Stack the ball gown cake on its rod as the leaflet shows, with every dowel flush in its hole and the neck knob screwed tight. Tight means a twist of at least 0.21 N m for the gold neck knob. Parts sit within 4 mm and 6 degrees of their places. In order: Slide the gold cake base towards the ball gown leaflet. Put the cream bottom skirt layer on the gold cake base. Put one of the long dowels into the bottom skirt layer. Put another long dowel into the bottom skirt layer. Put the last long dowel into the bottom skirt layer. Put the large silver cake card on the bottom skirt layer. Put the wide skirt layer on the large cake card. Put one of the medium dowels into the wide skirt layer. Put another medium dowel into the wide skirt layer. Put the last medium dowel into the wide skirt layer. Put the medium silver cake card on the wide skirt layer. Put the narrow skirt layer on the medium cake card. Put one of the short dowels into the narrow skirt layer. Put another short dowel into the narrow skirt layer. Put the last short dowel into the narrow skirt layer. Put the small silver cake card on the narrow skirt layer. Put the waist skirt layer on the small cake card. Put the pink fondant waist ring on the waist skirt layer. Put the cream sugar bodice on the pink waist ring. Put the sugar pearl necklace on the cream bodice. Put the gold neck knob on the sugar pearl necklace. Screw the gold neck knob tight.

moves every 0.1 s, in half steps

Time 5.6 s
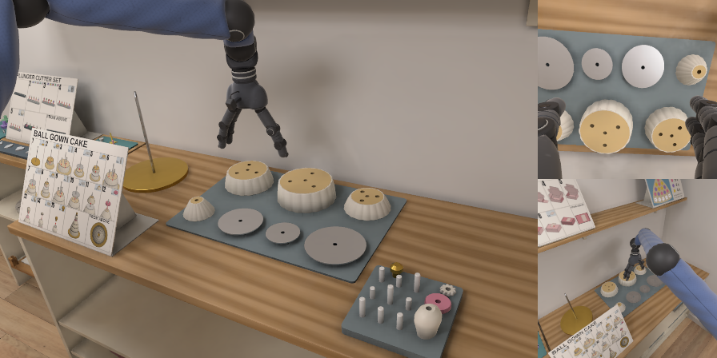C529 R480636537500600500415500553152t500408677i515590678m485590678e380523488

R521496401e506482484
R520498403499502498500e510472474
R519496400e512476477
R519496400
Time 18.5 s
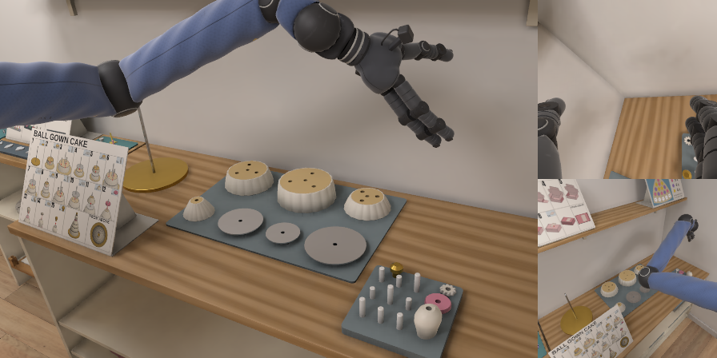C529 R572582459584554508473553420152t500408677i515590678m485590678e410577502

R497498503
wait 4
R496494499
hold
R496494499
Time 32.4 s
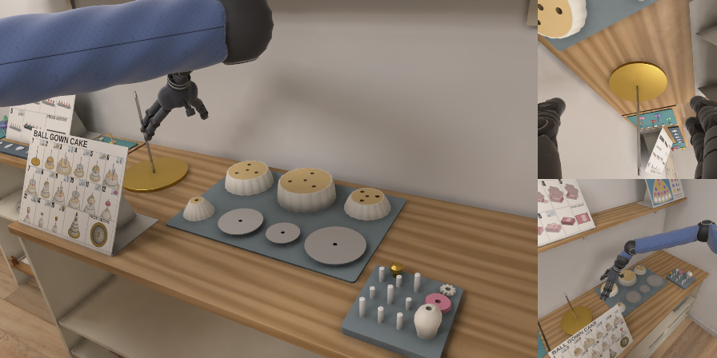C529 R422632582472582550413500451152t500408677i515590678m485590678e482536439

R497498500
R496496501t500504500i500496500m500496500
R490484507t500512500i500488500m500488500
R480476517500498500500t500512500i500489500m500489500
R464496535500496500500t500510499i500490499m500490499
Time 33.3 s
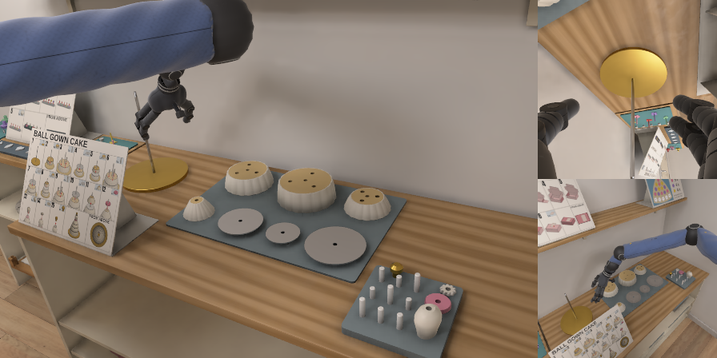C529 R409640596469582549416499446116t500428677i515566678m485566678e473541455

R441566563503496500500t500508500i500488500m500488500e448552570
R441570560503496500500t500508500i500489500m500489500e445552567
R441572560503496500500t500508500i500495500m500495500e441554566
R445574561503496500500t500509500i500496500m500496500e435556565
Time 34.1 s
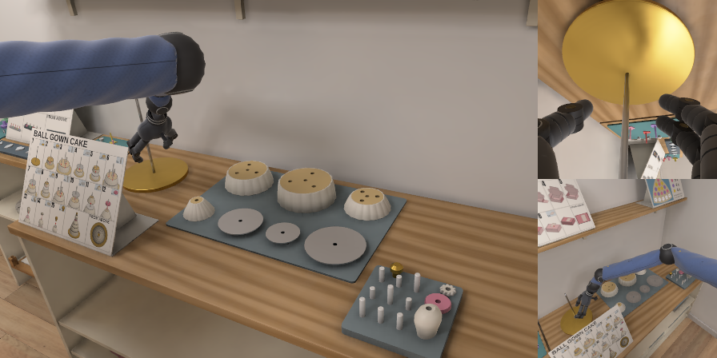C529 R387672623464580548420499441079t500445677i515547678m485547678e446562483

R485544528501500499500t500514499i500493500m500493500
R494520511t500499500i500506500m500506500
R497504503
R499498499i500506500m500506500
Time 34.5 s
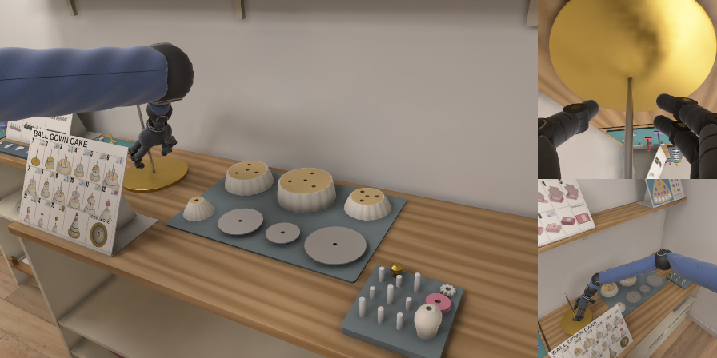C529 R385678627464580548420500440075t500450676i515548678m485548678e441566486

hold
R496500501t500505500i500495500m500495500
R486512508t500512500i500488500m500488500
R476524515t500512500i500488500m500488500
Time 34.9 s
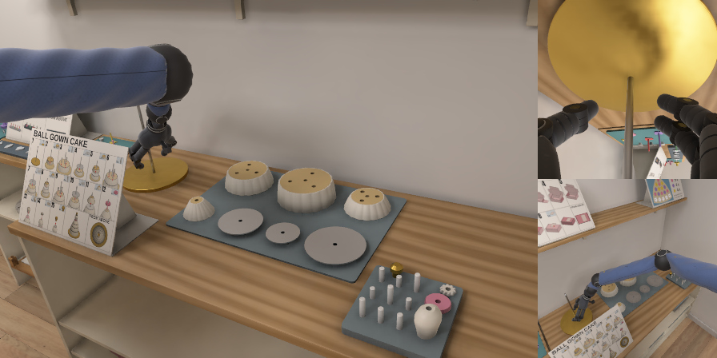C529 R385679627464580548420500441074t500451676i515547678m485547678e439567487

R471528516t500503500i500498500m500498500
R476522515t500513498i500490499m500490499
R486510508t500502500i500498500m500498500
Rt500513497i500489498m500489498
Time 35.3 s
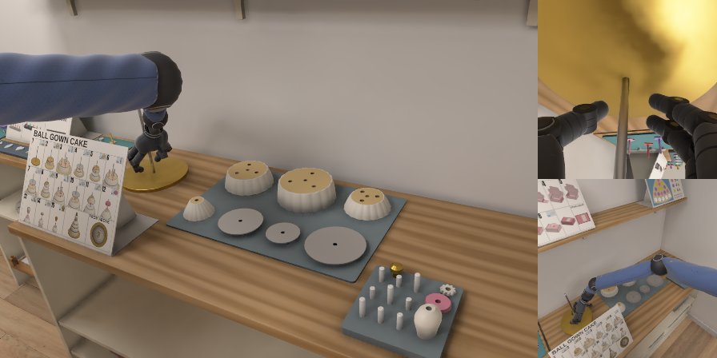C529 R380685631464580548420500441048t500465676i515535677m485535677e433571490

Rt500498501i500500501m500500501
hold
Rt500500502i500498501m500498501
Ri500495500m500495500
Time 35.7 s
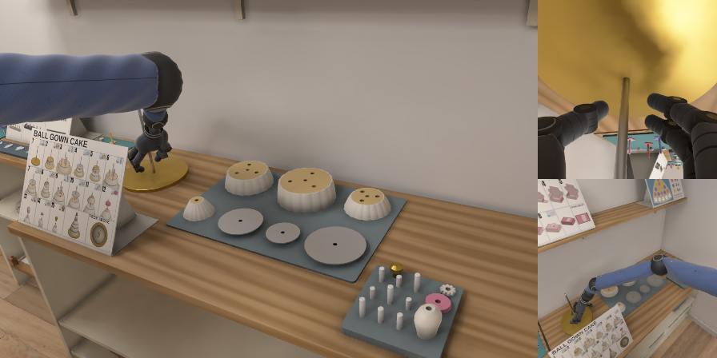C529 R380685630464580548420500441046t500465676i515534678m485534678e434571490

Rt500505500i500495500m500495500
Rt500505500i500495500m500495500
Rt500505500i500495500m500495500
Rt500505500i500495500m500495500
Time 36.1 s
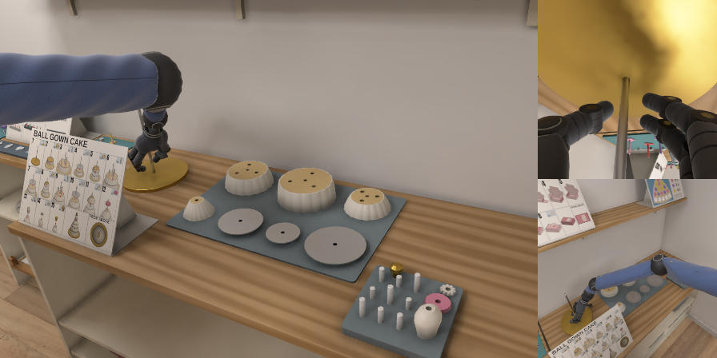C529 R380685631464580548420500441035t500471677i515528678m485528678e434571490

Rt500505500i500495500m500495500
Rt500505500i500495500m500495500
Rt500505500i500495500m500495500
Rt500505500i500495500m500495500
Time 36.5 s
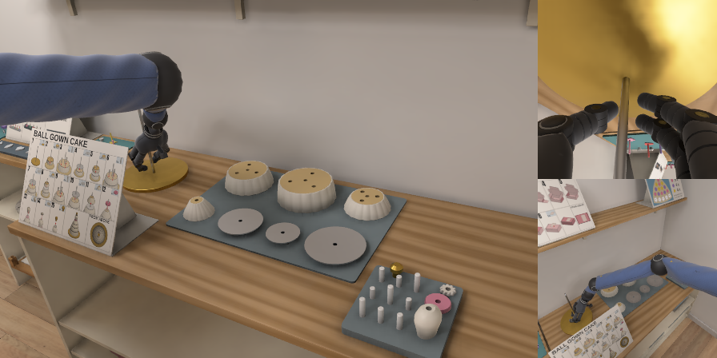C529 R380685631464580548420500441021t500478677i515521678m485521678e434571490

Rt500505500i500495500m500495500
Rt500505500i500495500m500495500
Rt500505500i500495500m500495500
Rt500505500i500495500m500495500
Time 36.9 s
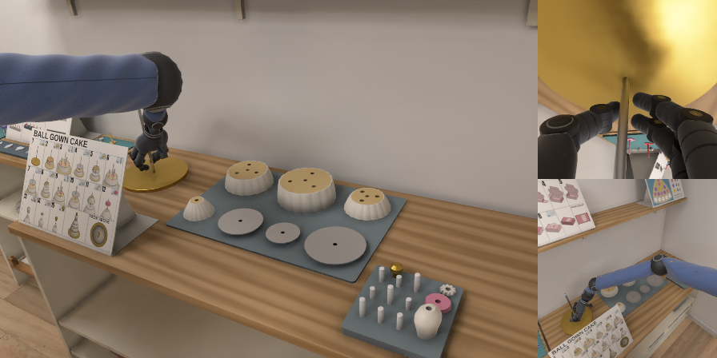C529 R380685631464580548420500441009t500484677i515515678m485515678e434571490

Rt500505500i500495500m500495500
Rt500505500i500495500m500495500
Rt500505500i500495500m500495500
Rt500503499i500497499m500497499
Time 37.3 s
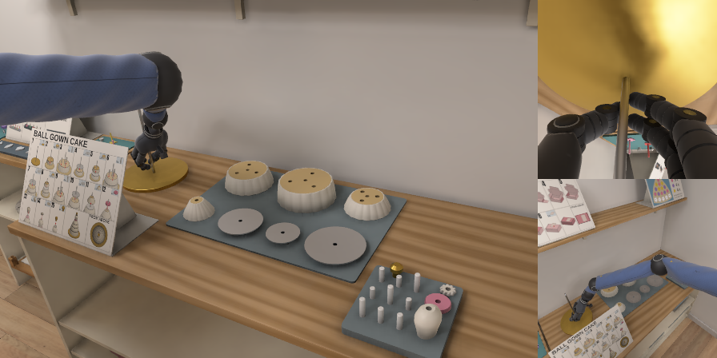C529 R380685631464580548420500441000t500490677i515509678m485509678e434571490

Rt500513494i500490496m500490496
Rt500522487i500482491m500482491
Rt500524486i500480490m500481490
hold
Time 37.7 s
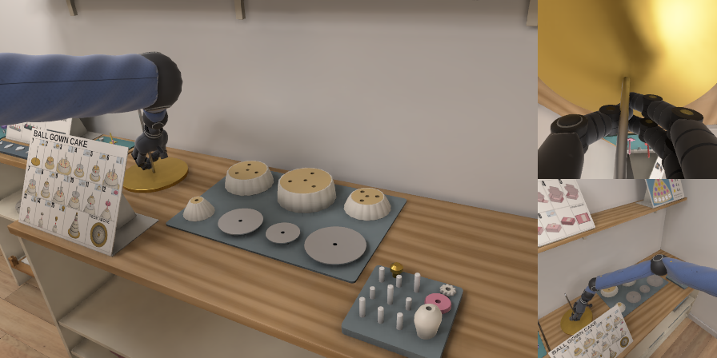C529 R380685631464580548420500441000t500496674i515505677m485504676e433571490

Rt500524486i500480490m500481490
Rt500524485i500479489
R497496494
R499496484m500481490
R500496472
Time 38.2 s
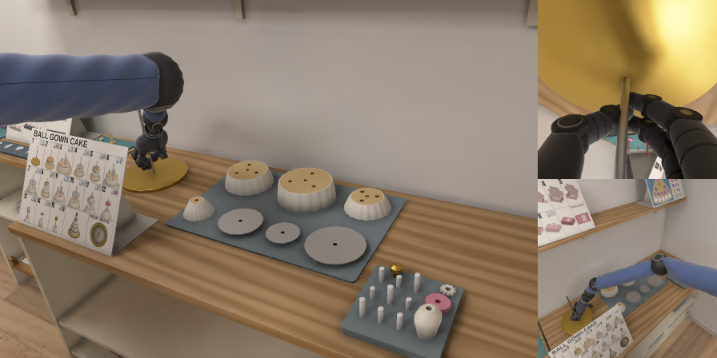C529 R380685630464580548420499440000t500496674i515505677m485504676e434571490

R502496465
R503496466
R502496468
R503498466
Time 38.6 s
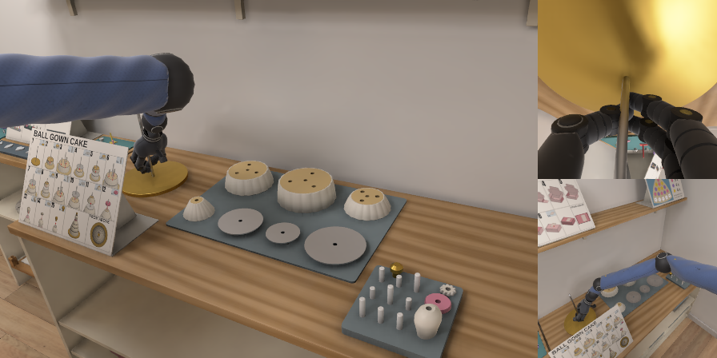C529 R381685623464580548420500441000t500496674i515505676m485504676e440571485

R502498465
R502498465
R503498466
R503498466e519496485
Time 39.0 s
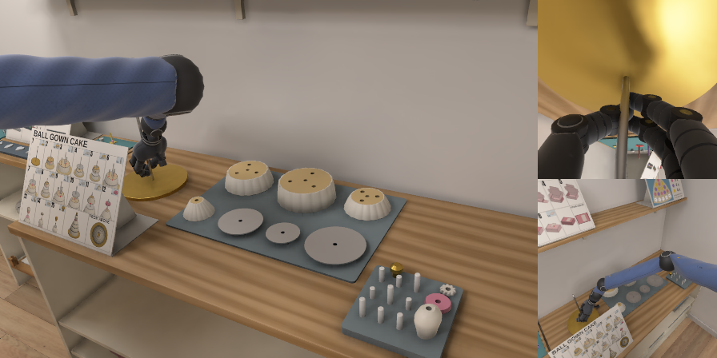C529 R382685616464580548420500441000t500496674i515505676m485504676e446571481

R502498465
R502496465
R502496465
R503498466
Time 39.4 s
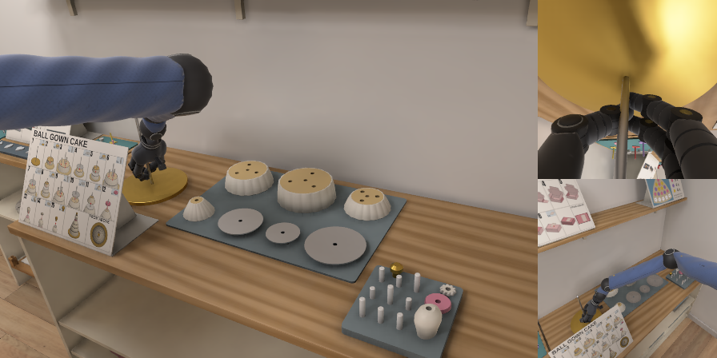C529 R382685610464580548420500441000t500496674i515505676m485504676e451570476

R502498468
R502496468
R503496466
R502498468
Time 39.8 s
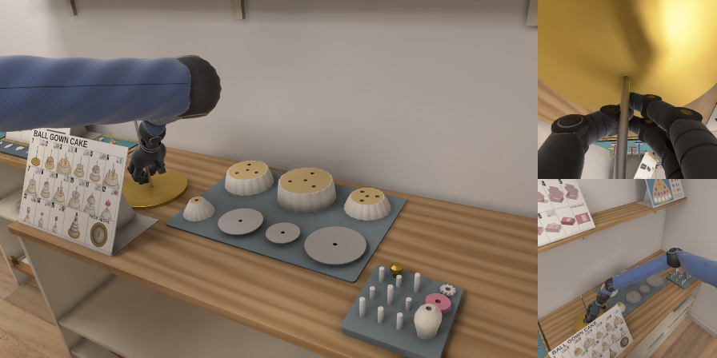C529 R383685603464580548420500440000t500496674i515504676m485504676e455570472

hold
R499496490
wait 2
R499498499t500518490i500485493m500485493
R499498501t500506497i500495498m500495498
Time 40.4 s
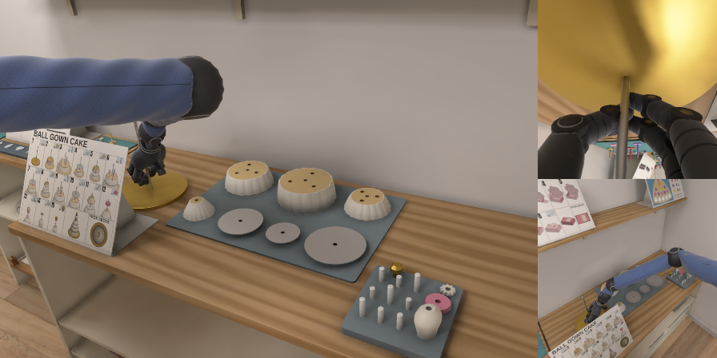C529 R383685602464580548420500440000t500496674i515504676m485504676e456570470

Rt500499500i500501500m500501500
R499496501t500498500i500502500m500502500
Rt500497499i500503499m500503499
R497492500t500488501i500512500m500512500
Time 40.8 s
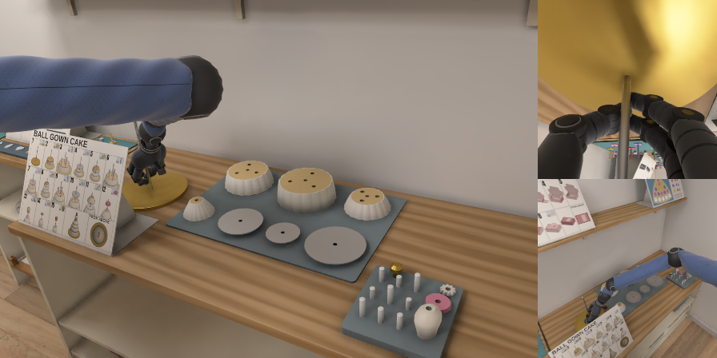C529 R384685602464580548420500441000t500494674i515507677m485506676e456570470

R497468491t500478502i500519501m500519501
R499442484t500472502i500526501m500527502
R500438483t500471501i500528501m500529501e519466490
R500452486t500472501i500529501m500529501e514470492
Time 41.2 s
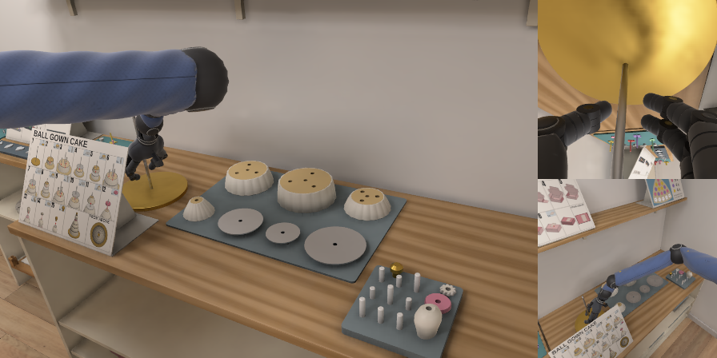C529 R384675600465580548419500441048t500464676i515534678m485534678e460565468

R496472493t500473500i500528500m500528500
Rt500478500i500523500m500522500
hold
hold
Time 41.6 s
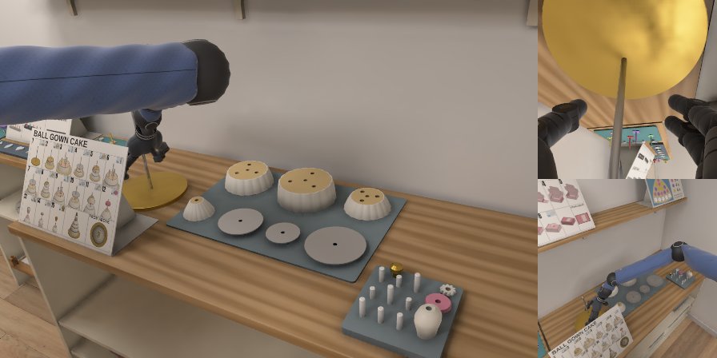C529 R384672599464580548420500441106t500435677i515564679m485563678e461562468

hold
Rm500501500
R499484496t500495500i500505500m500506500
R499456490t500486500i500514500m500514500
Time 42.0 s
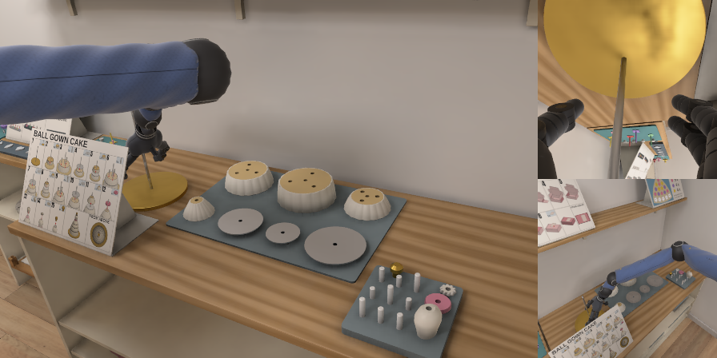C529 R384670599465580548420500441116t500430677i515568679m485568678e461562467

R499438487t500478500i500520500m500520500
R499436490500502500500i500519500m500518500
R496432499496508499500t500491500i500511499m500512499e504460504
R497420508493516496500t500496500e494446520
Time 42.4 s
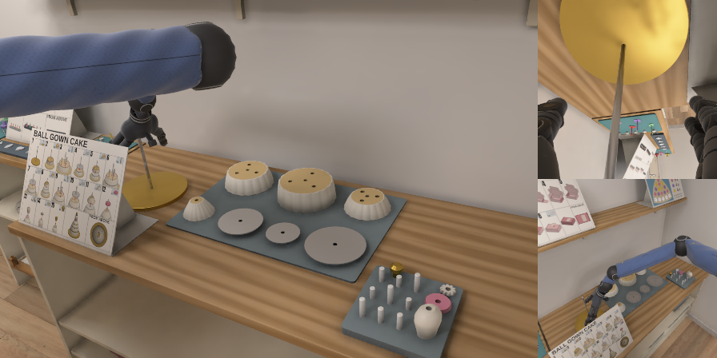C529 R384656597467581549417500444152t500410677i515590678m485590678e464554465

R497406517490520493500e484436532
R495400518487522493500e477428539
R494396520487522493500
R497394520486522494500
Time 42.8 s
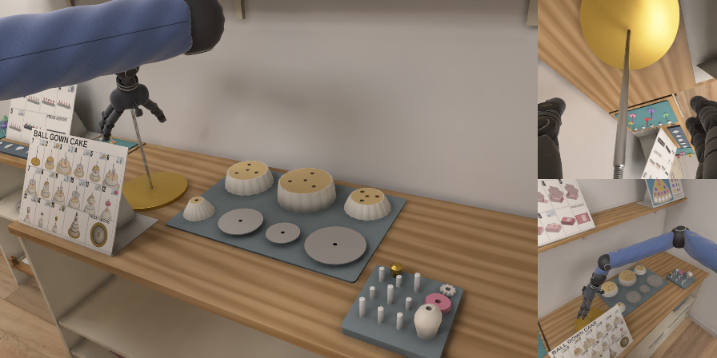C529 R385635601479586546409500458152t500408677i515590678m485590678e461539472

R500394520486522494500
R498396521487524496500
R497402520487524496500e453428546
R498408521486524494500e447428546
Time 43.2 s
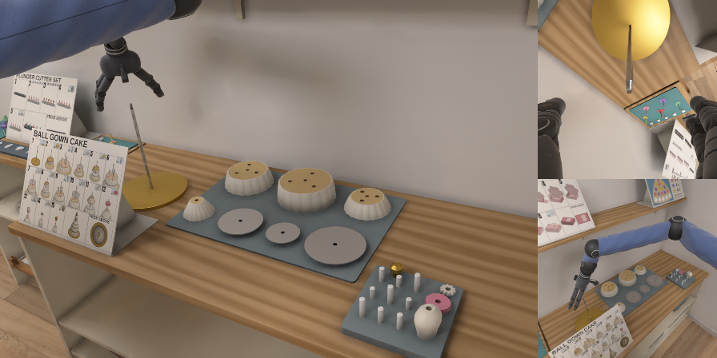C529 R385614606489590541403499475152t500408677i515590678m485590678e454524479

R497428520487522496500e451442539
R496466513492514497500e463474531
R498486507494506497500e478492518
R500498503
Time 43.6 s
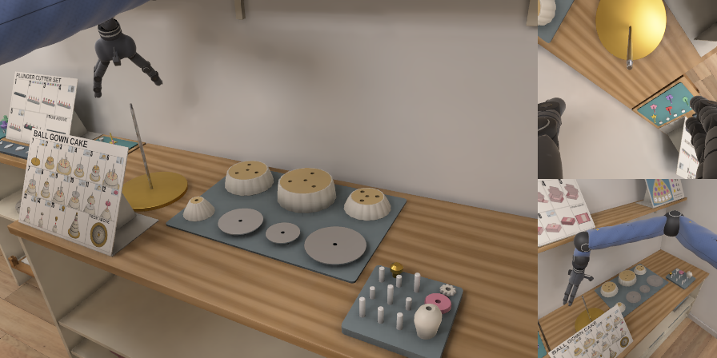C529 R385607608494593537401500483152t500408677i515590678m485590678e447516484

hold
R496498499
hold
hold
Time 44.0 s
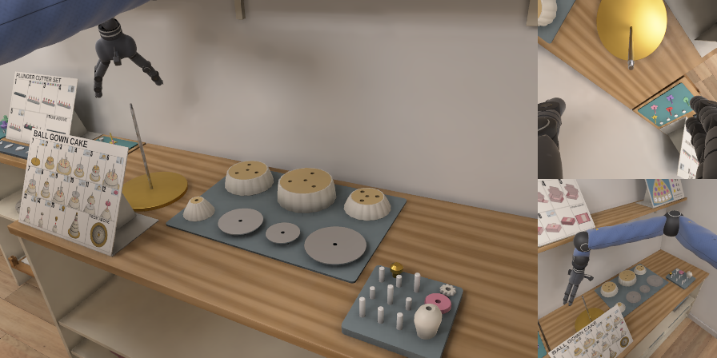C529 R386607608494593537401500483152t500408677i515590678m485590678e446516485

R498506477
R502514453
R507518441
R505518439
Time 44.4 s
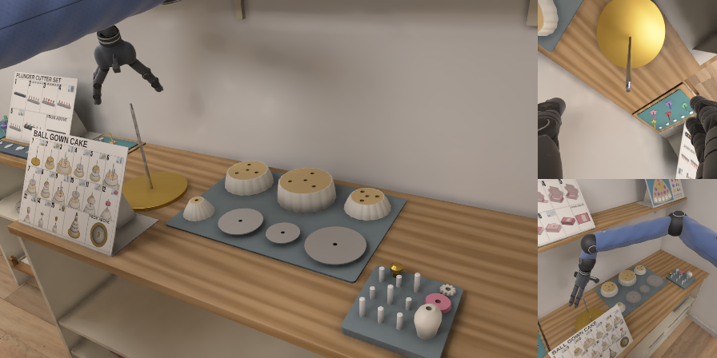C529 R387611599494593537401501483152t500408677i515590678m485590678e452518480

R502516451
R499512465
hold
R496500496
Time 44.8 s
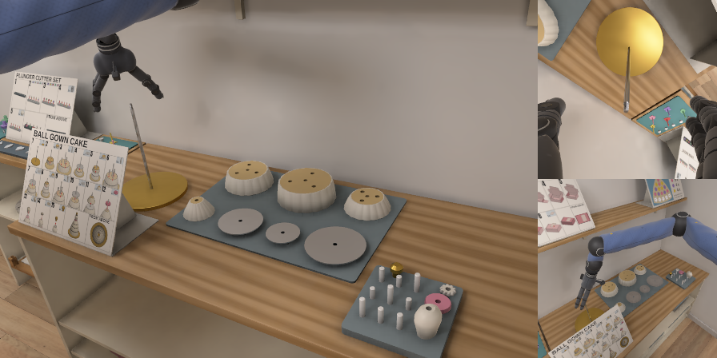C529 R388613593494593537401500483152t500408677i515590678m485590678e456520476

hold
hold
hold
hold
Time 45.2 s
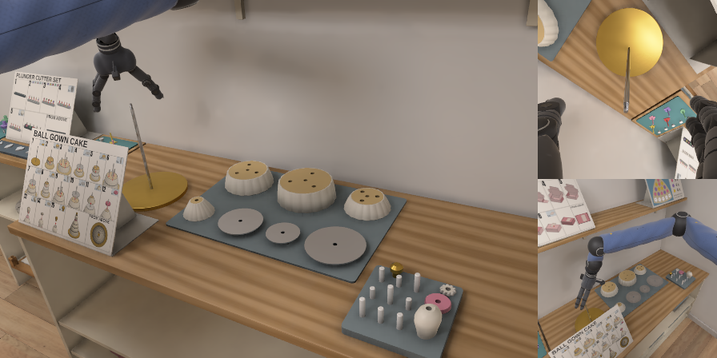C529 R388613592494593537401500483152t500408677i515590678m485590678e456520475

R496498499500502500500t500498499i500502500m500502500
Rt500491495i500509496m500509496
R496498499500500500500t500481487i500519489m500518489
R497496500t500476483i500523485m500523485
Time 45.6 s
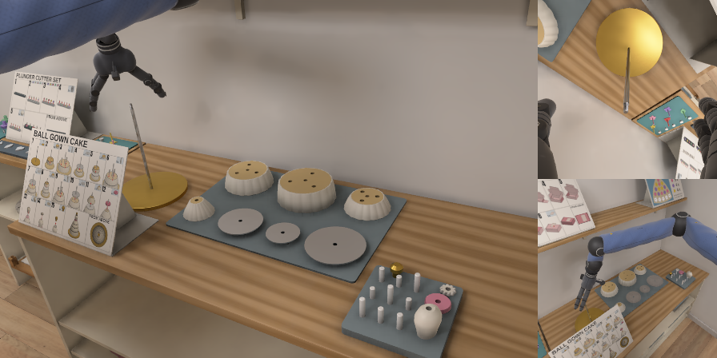C529 R388613592494593537401500484152t500395668i515604671m485603671e456520476

Rt500482485i500519486m500519486
hold
Rm500505496
hold
hold
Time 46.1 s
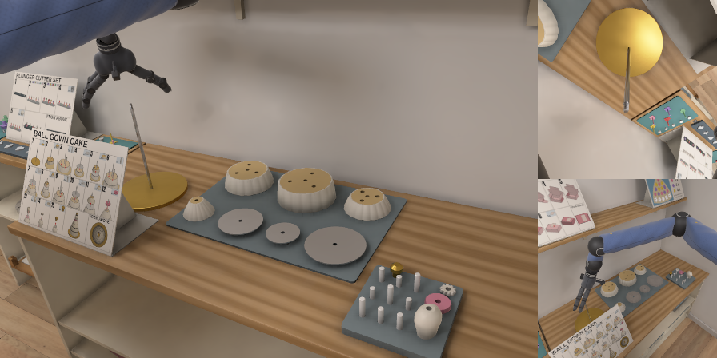C529 R388613592494593537401500484152t500381657i515617661m485617661e456520475

R503476497t500510509i500491506m500490507
R513458496t500513512i500487509m500487509
R537468489500506500500t500514511i500488508e517484478
R561494483500512500500i500491506m500492506e527498468
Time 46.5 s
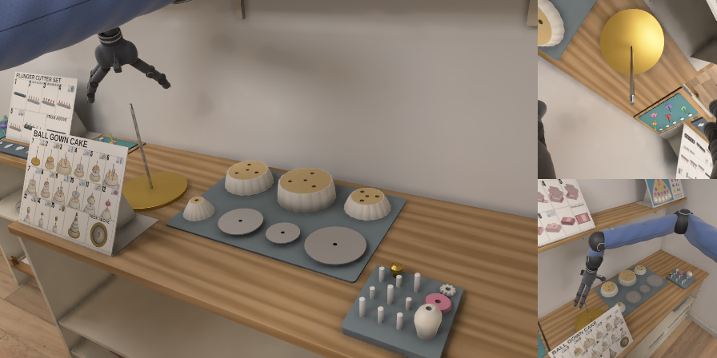C529 R390608592494593537401500484152t500391666i515608667m485609667e458517473

R584514480500516500500t500507504i500493504m500492505e536514460
R597526479499516501500i500497501m500496502e542522451
R599534476499516501500t500512506i500492504m500490504
R597538476500514500500t500501501i500499501m500496502
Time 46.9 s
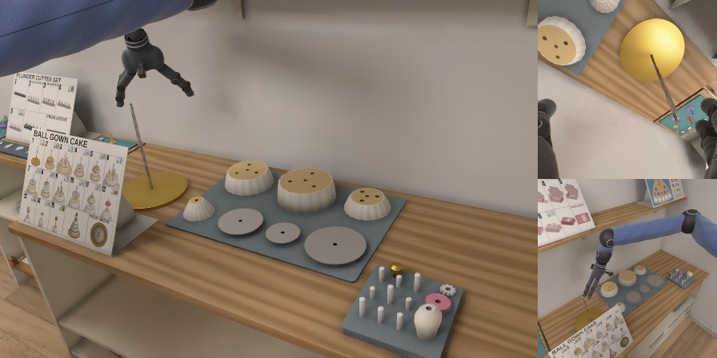C529 R412613587498593537400499497152t500401672i515600672m485599673e467520463

R595540478501514499500t500507503i500494503m500491504
R595540478500514500500t500495498i500502500m500503499
R594542476500514500500e529530458
R592542477500514500500e526524458
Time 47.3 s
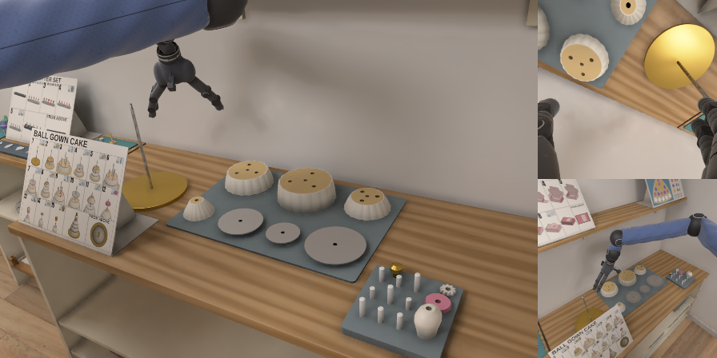C529 R434623582501593537400499507152t500401673i515599673m485597674e474526453

R595540478501514499500e525528459
R595544478501512499500e523532461
R594544479500512500500e519528465
R595546477500514500500e518530464
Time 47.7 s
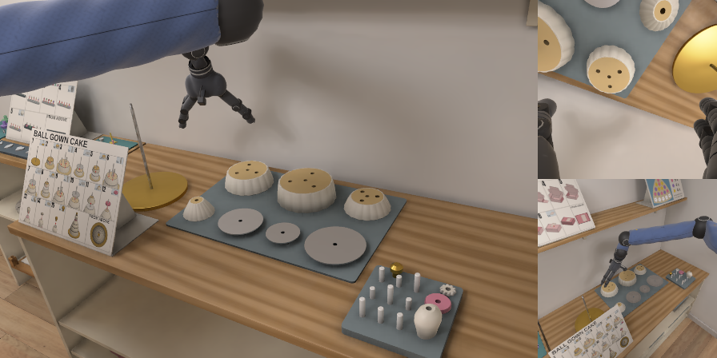C529 R452631578504593537401498515152t500399672i515600673m485599673e479531444

R592544477501514499500e517532469
R595542477501512499500e515526469
R592544477500512500500
R594544479500514500500
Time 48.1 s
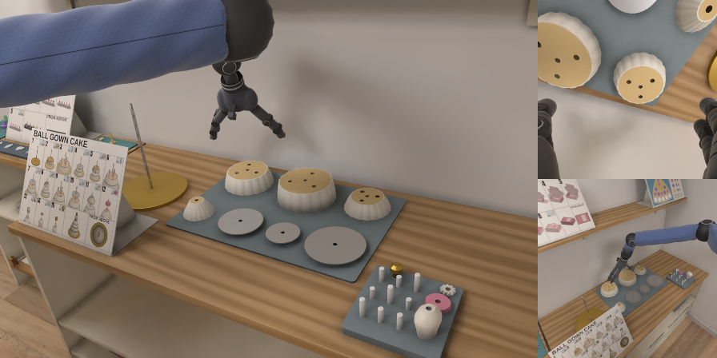C529 R476643573507593536403498526152t500399672i515600673m485599673e482536438

R592548477501514499500
R589550477501514499500
R589550477501514499500e502532493
R588552479503514500500e500532497
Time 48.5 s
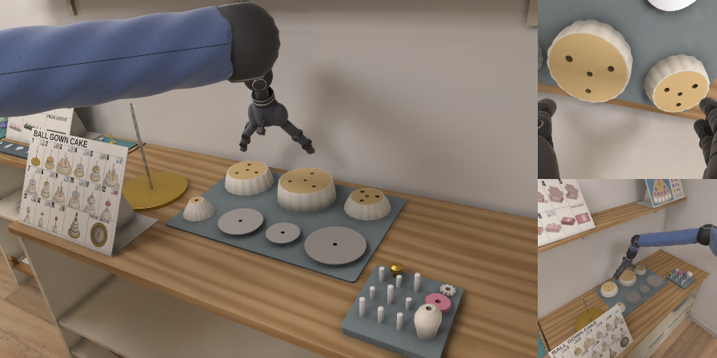C529 R496655569511593535407497536152t500399672i515600673m485599673e484543434

R584556480501512499500
R574562481501510499500
R551554487501506499500
R527542491
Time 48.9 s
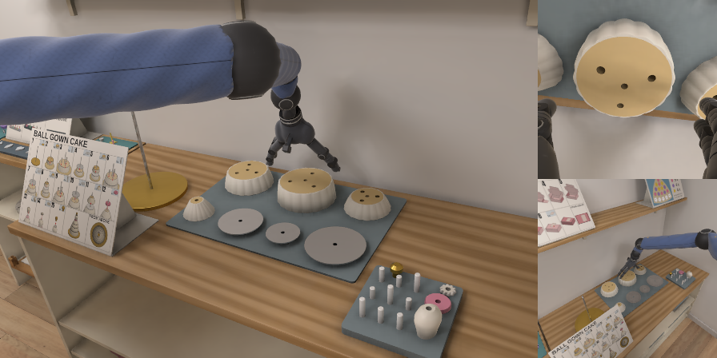C529 R513668565512593535409496542152t500399672i515600673m485599673e483550434

R509520497
hold
R494496500
hold
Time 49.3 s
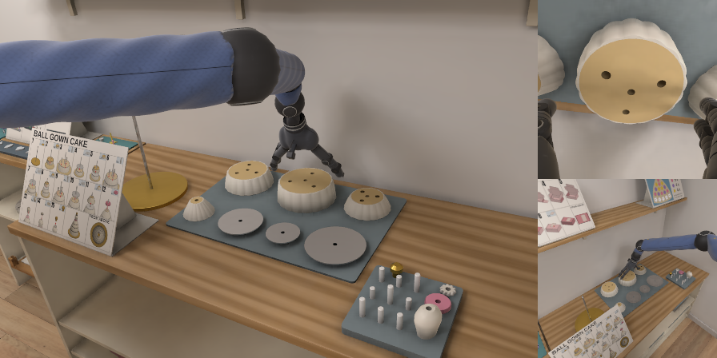C529 R514671565513593535409497542152t500399672i515600673m485599673e483552434

R496500499
R492516500
R487534501
R487542501
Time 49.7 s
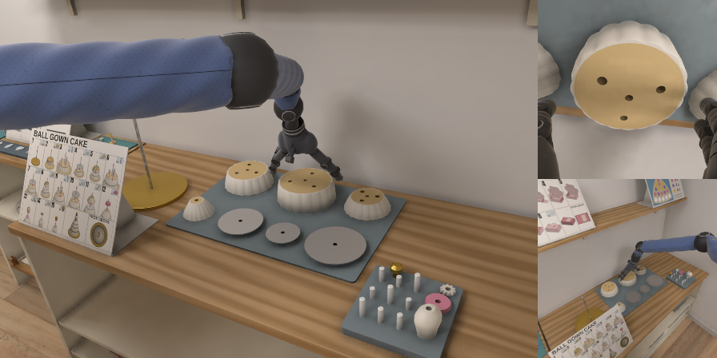C529 R513675565513593535409497542152t500399672i515600673m485599673e482554435

R493540501
R496534499e488522520
R497522497
R499508499
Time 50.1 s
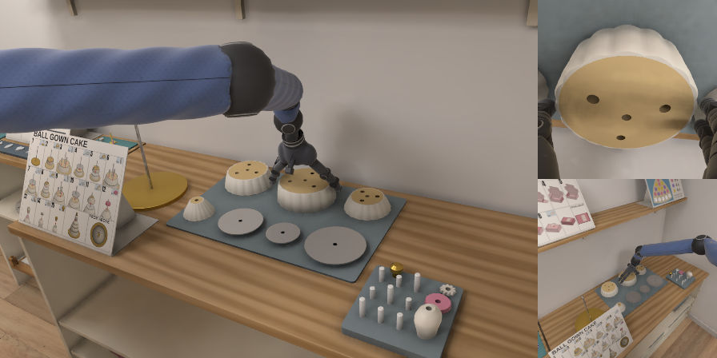C529 R513683565513593535409497542152t500399672i515600673m485599673e481558437

hold
hold
hold
Rt500508505i500493504m500496503
hold
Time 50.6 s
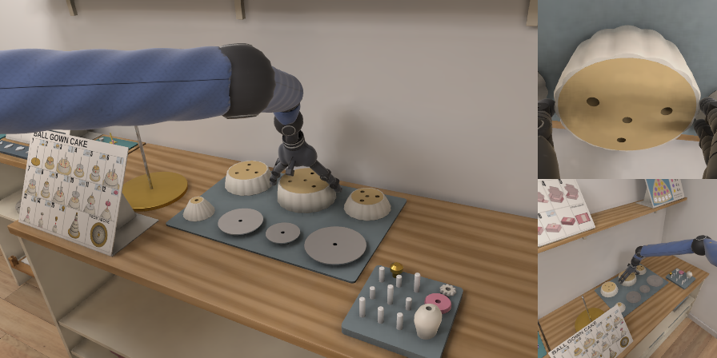C529 R513683565513593535409497542152t500401673i515598674m485599673e481558437

Rt500507504i500493504m500495503
Rt500501499i500494502m500494503
Rt500500499i500499500m500494502
Rm500494502
